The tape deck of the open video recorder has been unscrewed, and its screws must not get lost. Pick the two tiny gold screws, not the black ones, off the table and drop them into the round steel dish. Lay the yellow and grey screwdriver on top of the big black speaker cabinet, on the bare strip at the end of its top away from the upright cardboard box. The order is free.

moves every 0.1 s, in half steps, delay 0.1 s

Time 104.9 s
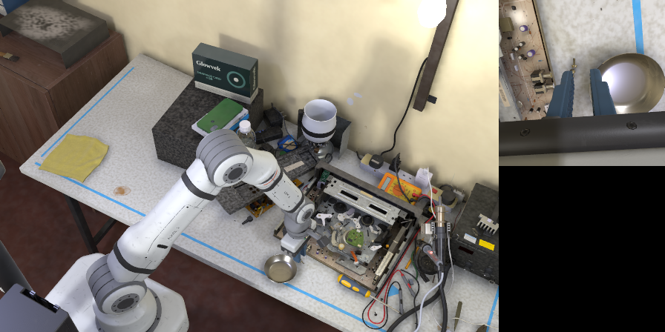C550 R534859460507600494439499421017e486721439

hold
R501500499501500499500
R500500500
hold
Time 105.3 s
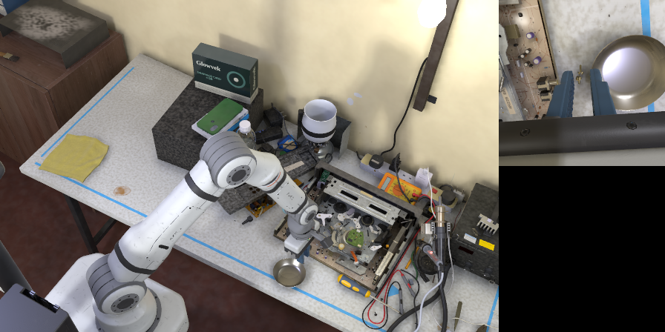C550 R536860460508600494439500421017e487723440

R506500486500496500500
R515500461499490499500
R523504435499486499500
R528508420500482500500
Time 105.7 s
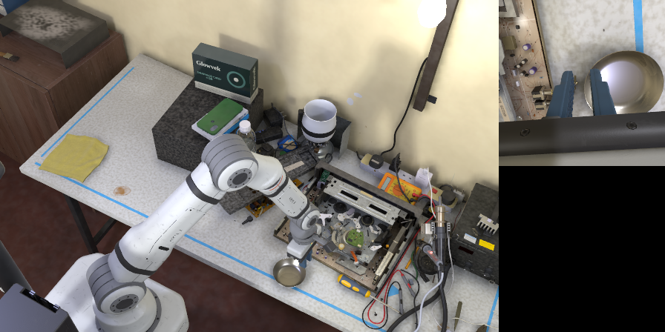C550 R538861455509599494443500418017e488723438

R514516437500484500500
R490526473
R470522504
R463512514
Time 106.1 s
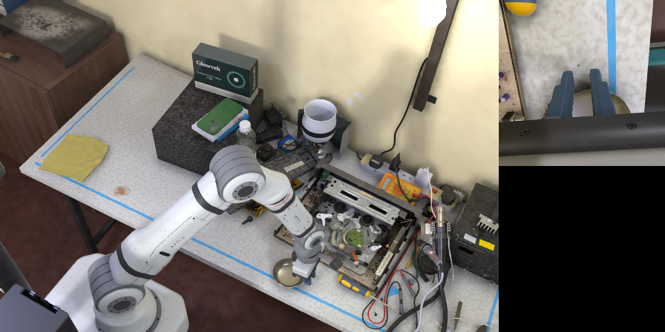C550 R539865445509599495450500413017e492724431

R462502515
R464500515
R476498512
hold
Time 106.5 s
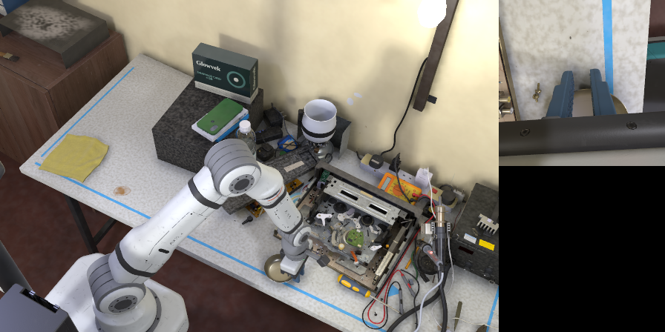C550 R531866448509599495450500413017e490723434

R497500500
hold
hold
R510492507500502500500
R525482520500504500500
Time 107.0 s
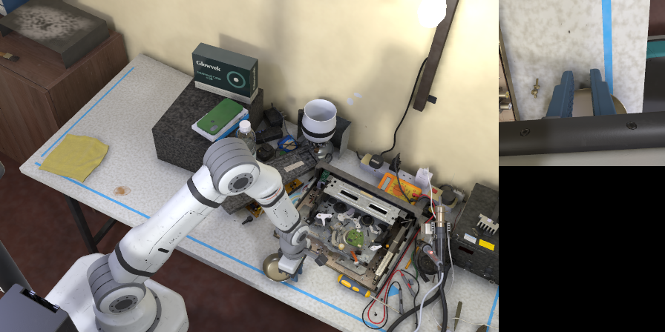C550 R531865449509599495450500413017e489723435

R529478536501512501500
R522484548501522501500
R512492547500524500500
R507496535500520500500
